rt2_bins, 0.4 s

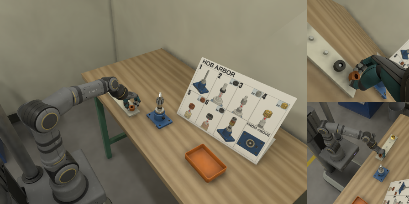R 453 139 33, 0 0 -100, 100 0 0, 23, tips 12 21 105, 20 56 105, 5 57 105. Base. Camera 60 -607 781, 44 62 -65, 82 -57 1

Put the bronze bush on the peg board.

0 128 128 124 128 128 128 228 128 128 128 128 128 128 128 128 128 128 128 128
